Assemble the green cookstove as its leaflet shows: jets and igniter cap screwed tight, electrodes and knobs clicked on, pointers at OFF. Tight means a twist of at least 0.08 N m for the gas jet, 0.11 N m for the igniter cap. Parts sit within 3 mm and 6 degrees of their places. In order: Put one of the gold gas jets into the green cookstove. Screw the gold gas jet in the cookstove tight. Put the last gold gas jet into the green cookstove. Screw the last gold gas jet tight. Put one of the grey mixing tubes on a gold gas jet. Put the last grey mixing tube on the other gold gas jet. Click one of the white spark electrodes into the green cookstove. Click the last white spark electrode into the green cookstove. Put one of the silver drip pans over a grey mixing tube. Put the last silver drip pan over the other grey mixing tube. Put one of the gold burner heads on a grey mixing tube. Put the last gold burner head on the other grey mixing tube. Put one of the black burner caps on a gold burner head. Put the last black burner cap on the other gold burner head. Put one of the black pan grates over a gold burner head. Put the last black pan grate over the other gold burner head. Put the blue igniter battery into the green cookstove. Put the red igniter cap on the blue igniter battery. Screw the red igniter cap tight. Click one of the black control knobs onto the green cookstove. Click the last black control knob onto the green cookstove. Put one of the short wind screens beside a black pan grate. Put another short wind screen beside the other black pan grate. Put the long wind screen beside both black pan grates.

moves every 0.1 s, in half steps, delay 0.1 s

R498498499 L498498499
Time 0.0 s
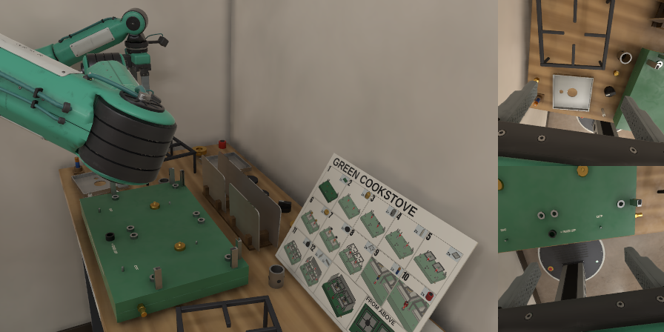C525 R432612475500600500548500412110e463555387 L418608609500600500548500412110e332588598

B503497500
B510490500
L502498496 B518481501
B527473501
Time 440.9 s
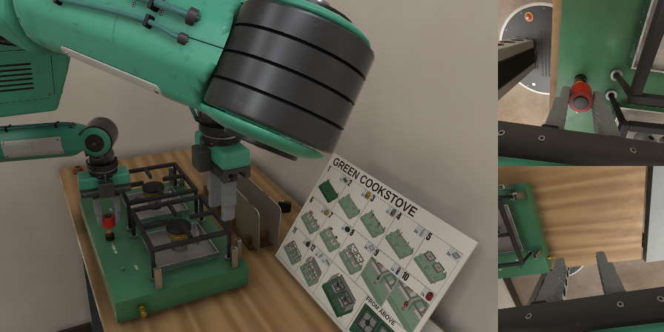C525 R491602422500600500548500412040e506522334 L420653492500600500592500540029e327602490

hold
hold
L497500501
L497504501
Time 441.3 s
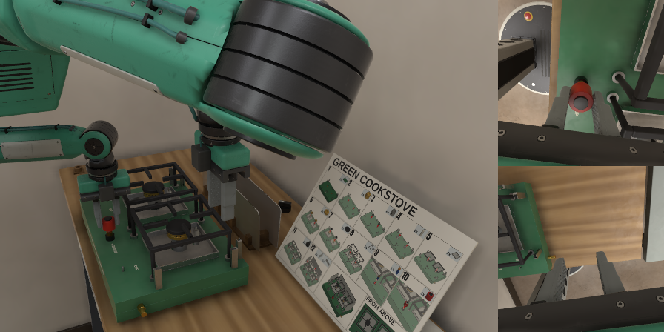C525 R491602422500600500548500412040e506522334 L420654492500600500592500540029e327602490

L497506501
L496506500
L496508500
L497508501
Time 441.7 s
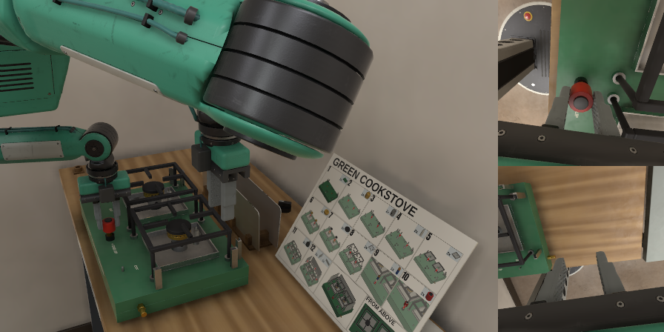C525 R491602422500600500548500412040e506522334 L420656492500600500592500540029e327602490

L497508501
L497508501
L497506501
L497504501
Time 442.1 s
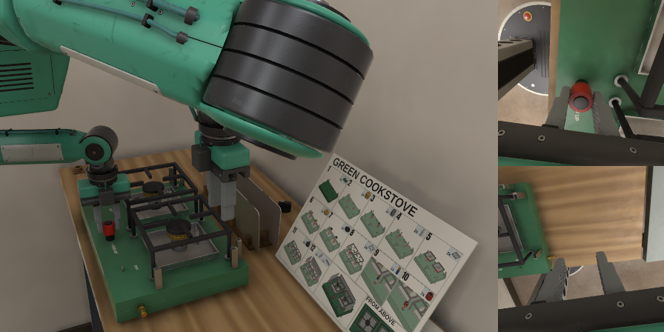C525 R491602422500600500548500412040e506522334 L420658492500600500592500540029e327602490

L498502499
L498502499
hold
L497502501
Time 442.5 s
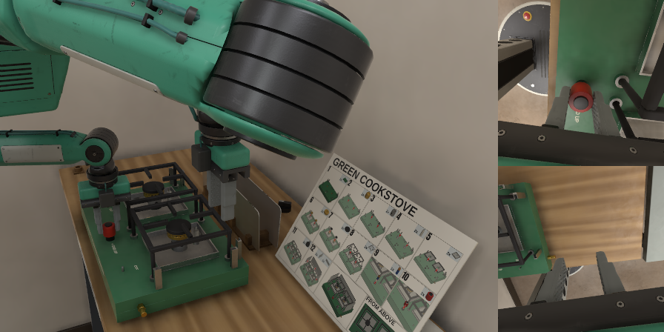C525 R491602422500600500548500412040e506522334 L420659492500600500592500540029e327602490

L497502501
L497502501
L497504501
hold
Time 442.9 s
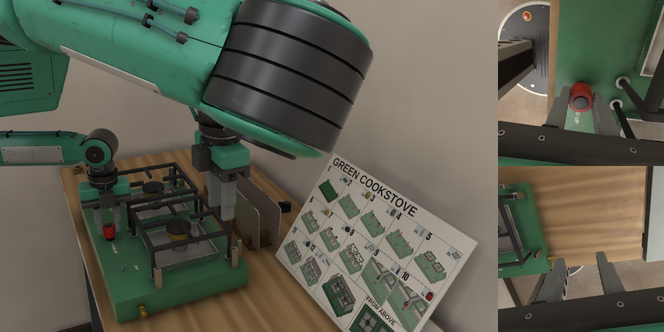C525 R491602422500600500548500412040e506522334 L420659492500600500592500540029e327602490

L497500501
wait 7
L499500502
L499502502
hold
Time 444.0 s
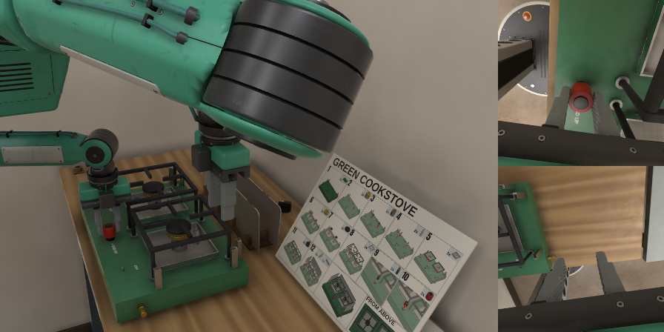C525 R491602422500600500548500412040e506522334 L420659492500600500592500540029e327602490

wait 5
L497500501500506500500
L497502501500532500500
L497502501500556500500
L499502502500566500500
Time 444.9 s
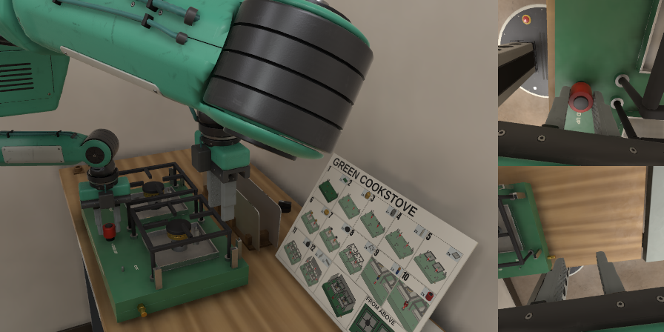C525 R491602422500600500548500412040e506522334 L420659492499600500595500530029e327603493

L499500502498570499500
L497502501498570499500
L497502501500568500500
L497502501500568500500
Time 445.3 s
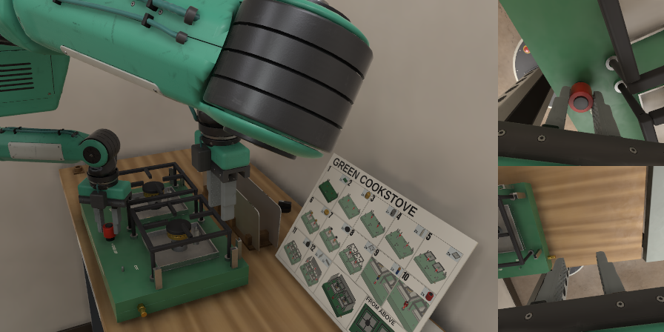C525 R491602422500600500548500412040e506522334 L420659492500600500598500479029e329604509

L497500501498568499500
L497498501498568499500
L498500499500568500500
L498502499500568500500
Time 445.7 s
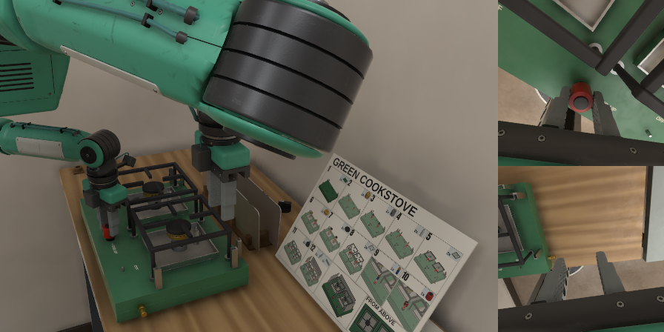C525 R491602422500600500548500412040e506522334 L420659492500600500574500433029e332605524

L497502501500568500500
L497502501500568500500
L497502501499566502500
L498502499497566501500
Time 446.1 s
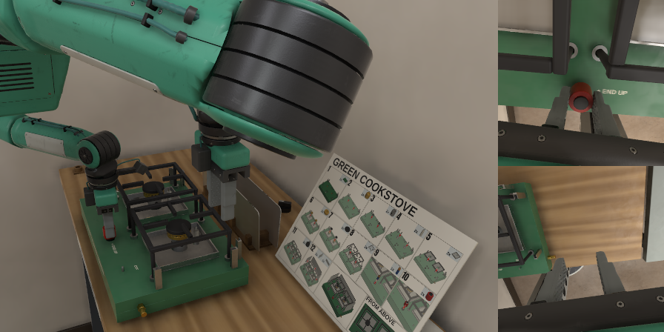C525 R491602422500600500548500412040e506522334 L420660492501600501530501404029e339604537

L498500499498568499500
L497500501500568500500
L497502501500566500500
L498502499500566500500
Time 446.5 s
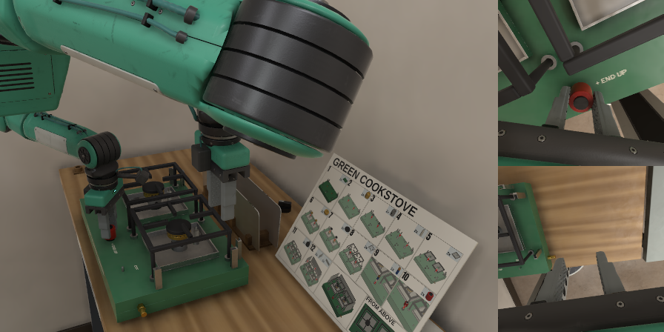C525 R491602422500600500548500412040e506522334 L420661492500600500478500402029e346601548

L498502499500568500500
L498502499500568500500
L498502499500568500500
L498502499500568500500
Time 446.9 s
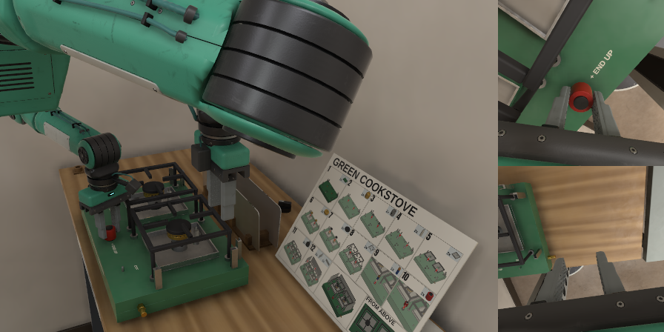C525 R491602422500600500548500412040e506522334 L420661492500600500432500426029e353599556

L498502499500568500500
L498502499500566500500
L498502499500566500500
L498502499500568500500
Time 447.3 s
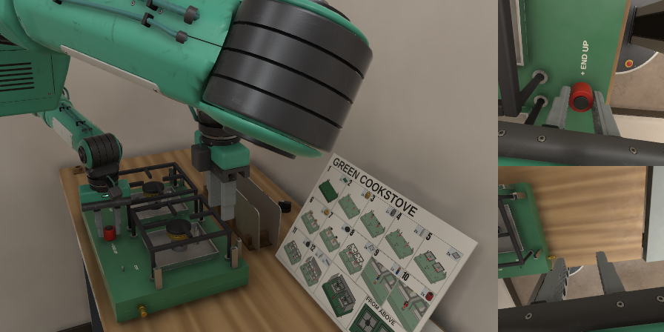C525 R491602422500600500548500412040e506522334 L420661492500600500405500470029e361596563

L498502499500568500500
L498502499500568500500
L498502499500568500500
L498500499500568500500
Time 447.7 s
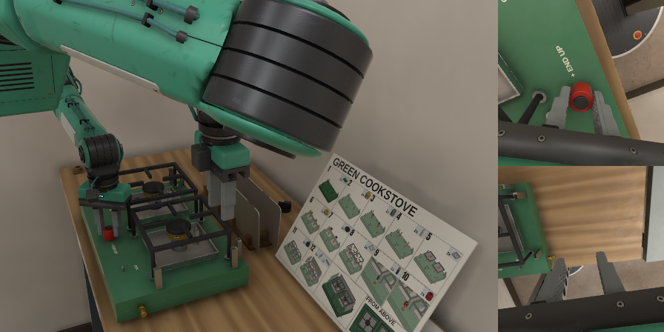C525 R491602422500600500548500412040e506522334 L420661492500600500402500521029e370592569

L498502499500566500500
L498502499500568500500
L498502499500568500500
L498500499500568500500
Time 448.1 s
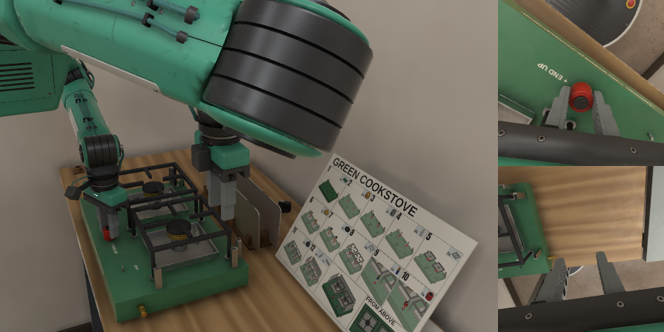C525 R491602422500600500548500412040e506522334 L420661492500600500426500567029e379588573

L498500499500562500500
L498500499500536500500
hold
hold
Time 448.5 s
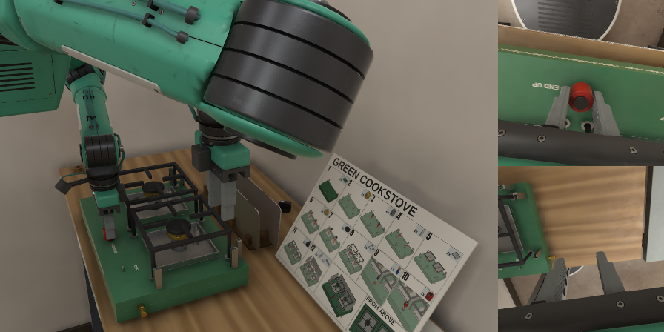C525 R491602422500600500548500412040e506522334 L420661492500600500460500592029e386584576

L498500499500500500504
hold
hold
hold
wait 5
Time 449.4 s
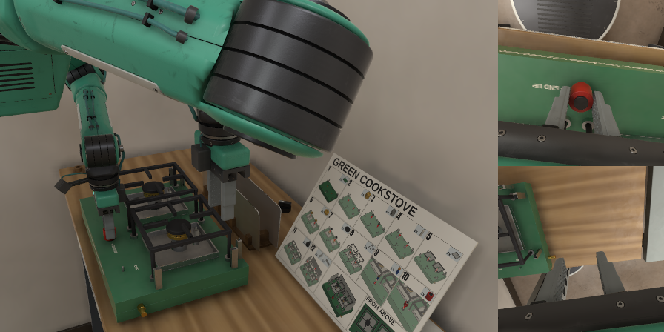C525 R491602422500600500548500412040e506522334 L420661492500600500461500592029e386584576

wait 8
L500500500500502500500
L500500500500514500500
L500500500500526500500
L498500499500530500500
L498500499500530500500
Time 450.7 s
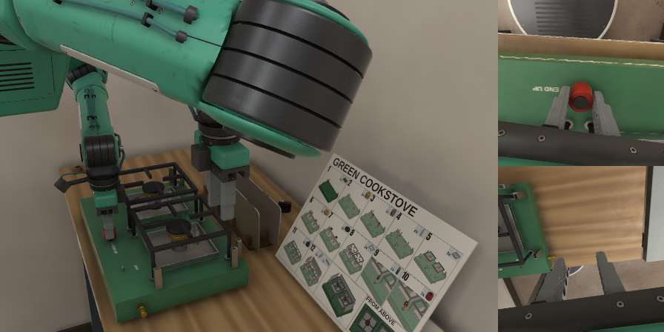C525 R491602422500600500548500412040e506522334 L420661492500600500470500595029e388583576

L498500499500530500500
L498500499500530500500
L500500500500530500500
L500502500500530500500
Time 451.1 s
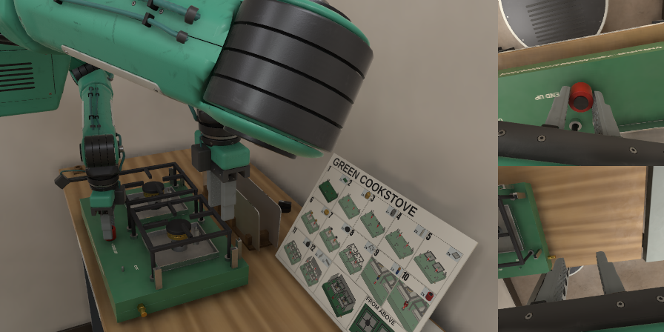C525 R491602422500600500548500412040e506522334 L420661492500600500492500600029e392581577

L500502500500532500500
L498500499500532500500
L498500499500530500500
L498500499500530500500
